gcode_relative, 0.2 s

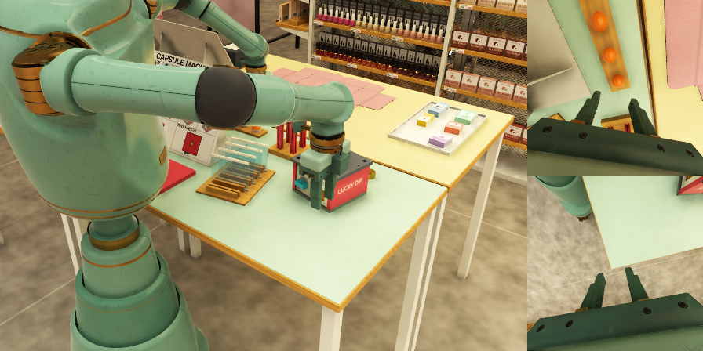R 507 -130 223, 0 0 -100, 61 80 0, 37. L 322 587 99, 1 -3 -100, 90 44 0, 51. Base. Camera 437 -1048 831, -5 85 -52, 100 5 0

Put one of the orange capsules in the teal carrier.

T2 G91 G1 X-3.7 Y9.6 Z-15.3 A1.0 B0.5 C0.5 S50.8
